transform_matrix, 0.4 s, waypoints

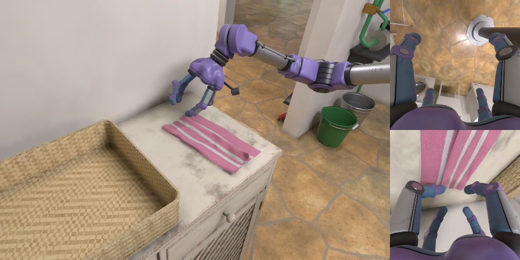R 690 -539 1071, 60 13 -79, 78 14 61, 71, tips 0 -46 178, 44 0 179, 0 44 179, -44 0 179. L 329 363 1309, 0 0 -100, 0 -100 0, 195, tips 0 110 179, 110 0 179, 0 -110 179, -110 0 179. Camera 851 246 1632, -19 -74 -64, -98 22 4
right matrix: -0.186 0.781 0.596 0.690 0.982 0.139 0.126 -0.539 0.015 0.609 -0.793 1.071; gripper: 0.071; thumb: 0.000 -0.046 0.178; index: 0.044 0.000 0.179; middle: 0.000 0.044 0.179; ring: -0.044 0.000 0.179
left matrix: 1.000 0.000 -0.001 0.329 0.000 -1.000 0.001 0.363 -0.001 -0.001 -1.000 1.309; gripper: 0.195; thumb: 0.000 0.110 0.179; index: 0.110 0.000 0.179; middle: 0.000 -0.110 0.179; ring: -0.110 0.000 0.179

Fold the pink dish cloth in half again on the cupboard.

right matrix: -0.637 0.573 0.515 0.710 0.744 0.632 0.217 -0.458 -0.201 0.522 -0.829 1.083; gripper: 0.070; thumb: 0.000 -0.046 0.179; middle: 0.000 0.045 0.179
left matrix: 1.000 0.000 0.000 0.328 0.000 -1.000 0.000 0.364 0.000 0.000 -1.000 1.309
